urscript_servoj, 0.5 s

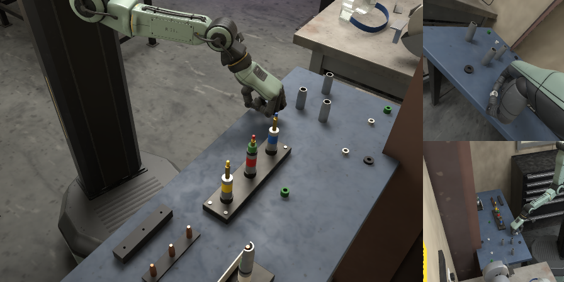R joints -39 -4 90 -8 -50 13, 450 298 5, 0 0 -100, 87 48 0, 4, tips 22 38 128, 24 70 130, 8 52 88, -14 49 78. Torso joints 835. Base. Camera 1077 -351 767, -57 43 -70, 60 80 0
servoj([-0.6820, -0.0621, 1.5769, -0.1356, -0.8812, 0.2285])
rq_move(246)
set_thumb([0.022, 0.038, 0.128])
set_index([0.024, 0.070, 0.130])
set_middle([0.008, 0.052, 0.088])
set_ring([-0.014, 0.049, 0.078])
set_torso([0.835])
set_base([0.000, 0.000, 0.0000])

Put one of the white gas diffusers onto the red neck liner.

servoj([-0.6824, -0.0674, 1.6207, -0.1314, -0.9197, 0.2221])
rq_move(255)
set_thumb([0.023, 0.044, 0.126])
set_index([0.025, 0.065, 0.128])
set_middle([0.008, 0.052, 0.080])
set_ring([-0.013, 0.050, 0.071])
